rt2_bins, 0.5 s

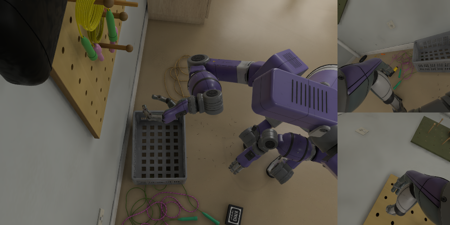R 546 -390 887, 33 -93 -17, 94 34 -2, 39, tips 15 20 125, 21 74 126, 4 74 125, -12 75 122. L 286 -54 406, 0 0 -100, -100 0 0, 96, tips 15 12 123, 21 -106 124, 4 -106 125, -13 -107 122. Camera 786 -4 2034, -22 -26 -94, -78 62 1

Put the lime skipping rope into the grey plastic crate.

0 131 122 220 84 127 162 151 128 128 128 128 128 128 128 128 128 128 128 128 128 128 128 128 128 128 0 128 128 128 128 128 128 128 128 128 128 128 128
